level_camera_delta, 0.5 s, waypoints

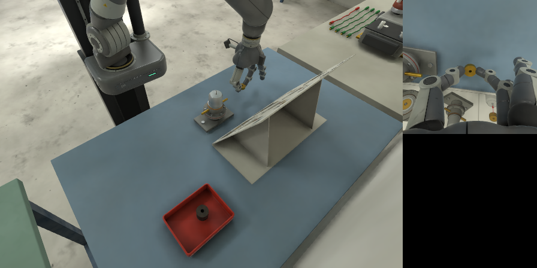R 166 566 677, 0 100 0, 69 0 72, 23, tips 0 -23 176, 30 102 174, 0 23 178, -30 99 175. Camera 631, 0 80 60, 100 -1 0

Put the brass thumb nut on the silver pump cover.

R498425496500460500485t500507498i500493502m500489497r500498501
